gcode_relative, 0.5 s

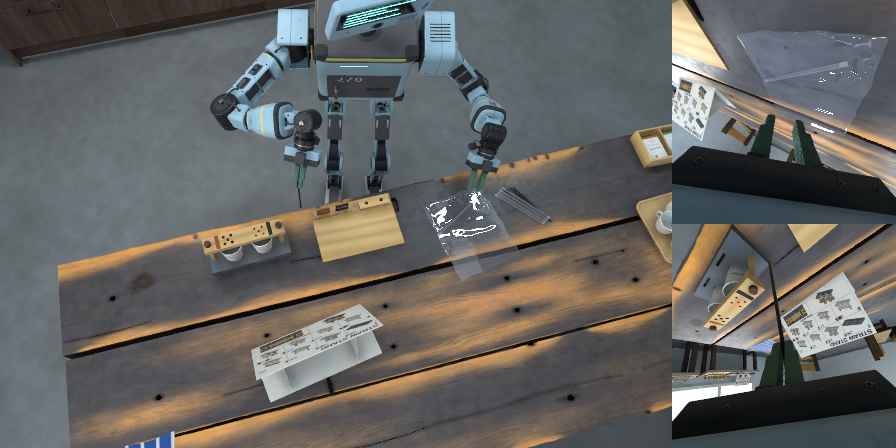R 542 -218 1129, 68 -16 -72, 23 97 -1, 5. L 429 417 899, 69 -24 -68, 3 95 -31, 26. Base. Camera 1390 -88 2741, -40 0 -92, -1 100 0

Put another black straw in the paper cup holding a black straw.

T1 G91 G1 X30.8 Y-91.6 Z-6.4 A-0.2 B-0.3 C-11.2 S0.3
T2 G91 G1 X-10.4 Y84.3 Z-20.2 A2.4 B16.5 C12.1 S25.7
